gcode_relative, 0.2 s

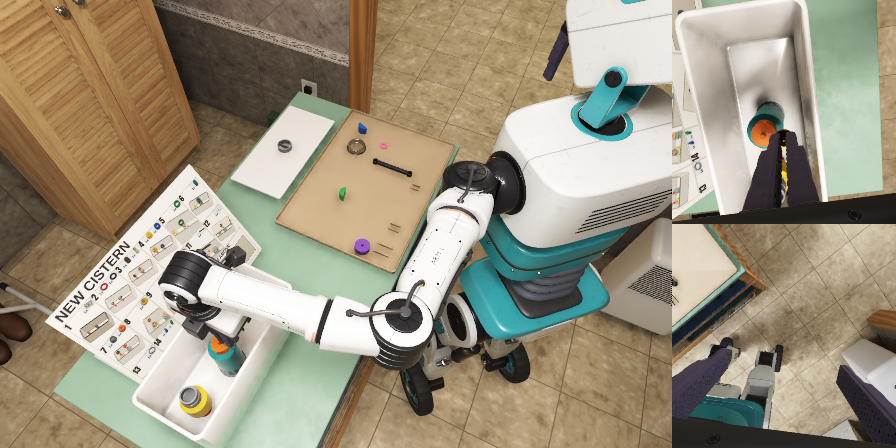R 335 -191 1179, 0 0 -100, 0 -100 0, 128. L -6 718 1029, 1 -1 -100, -69 -73 0, 7. Base. Camera -344 604 1849, 53 -16 -83, -30 -96 0

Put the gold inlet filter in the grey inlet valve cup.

T2 G91 G1 X-33.7 Y34.8 Z-2.4 A0.0 B-0.1 C1.7 S0.0
